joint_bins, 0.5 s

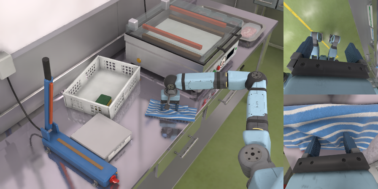R joints 66 116 -78 98 99 -80 -97, 269 -806 864, 0 0 -100, 98 -19 0, 67. L joints 89 9 -64 86 87 -115 76, 575 -13 1031, 0 0 -100, 0 -100 0, 94. Torso joints 120. Camera 609 420 2071, -11 -74 -66, -99 15 1

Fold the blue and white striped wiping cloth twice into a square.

128 128 128 128 128 128 128 183 128 128 128 128 128 128 128 255 128
